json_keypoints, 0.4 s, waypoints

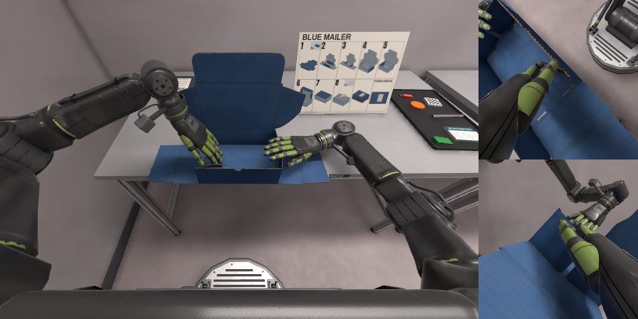R 454 -151 819, -13 62 -78, -27 73 63, 30, tips 55 104 74, 27 145 95, 5 153 101, -17 144 98, -40 122 85. L 438 162 901, 8 44 -90, 15 88 44, 29, tips 56 -104 74, 27 -143 97, 5 -153 102, -18 -147 96, -40 -123 85. Base. Head 0 52. Camera 96 0 1309, 61 0 -79, 0 -100 0
{"right": {"points": [469.7, -224.7, 911.7, 460.5, -168.9, 803.0, 447.0, -132.2, 834.5], "thumb": [55.4, 103.9, 74.0], "index": [26.6, 145.1, 94.6], "middle": [4.9, 153.2, 101.5], "ring": [-17.3, 144.3, 98.0], "little": [-39.9, 122.1, 85.0]}, "left": {"points": [428.9, 109.6, 1008.5, 442.1, 183.7, 911.9, 434.8, 140.6, 890.2], "thumb": [55.9, -104.1, 73.9], "index": [26.8, -142.6, 97.2], "middle": [4.6, -153.1, 102.1], "ring": [-18.0, -146.6, 95.8], "little": [-39.9, -123.3, 84.7]}, "base": [0.0, 0.0, 0.000], "head": [-0.001, 0.908]}

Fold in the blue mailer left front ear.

{"right": {"points": [469.3, -222.3, 905.2, 458.4, -168.5, 795.7, 445.5, -132.0, 825.9], "index": [26.7, 143.2, 97.1], "middle": [5.4, 153.1, 102.0], "ring": [-16.6, 143.5, 98.8], "little": [-39.9, 119.9, 85.4]}, "left": {"points": [411.8, 99.1, 1009.1, 426.7, 175.9, 914.7, 418.2, 132.5, 891.4], "thumb": [56.4, -104.0, 74.6], "index": [27.8, -142.6, 97.1], "middle": [3.7, -154.1, 101.2], "ring": [-18.2, -145.9, 96.8], "little": [-40.0, -123.3, 84.7]}, "base": [-0.5, 0.6, 0.000]}
